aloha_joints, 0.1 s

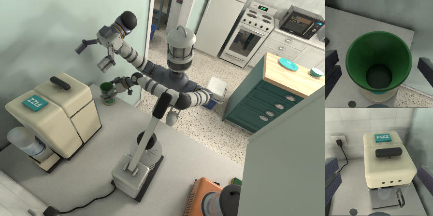R joints 161 36 100 80 -107 -95 46, 494 -236 412, 91 -13 -41, -14 -99 0, 120. L joints 136 -14 90 82 -95 -43 41, 357 -313 89, 30 -73 -62, -93 -38 0, 120. Torso joints 392. Camera 813 171 782, -61 -16 -78, -46 87 18
[2.371, -0.236, 1.565, 1.429, -1.664, -0.754, 0.716, 1.00, 2.814, 0.628, 1.754, 1.394, -1.873, -1.652, 0.802, 1.00, 0.392]

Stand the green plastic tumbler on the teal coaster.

[2.393, -0.197, 1.577, 1.481, -1.656, -0.765, 0.734, 1.00, 2.814, 0.628, 1.753, 1.394, -1.873, -1.652, 0.802, 1.00, 0.392]
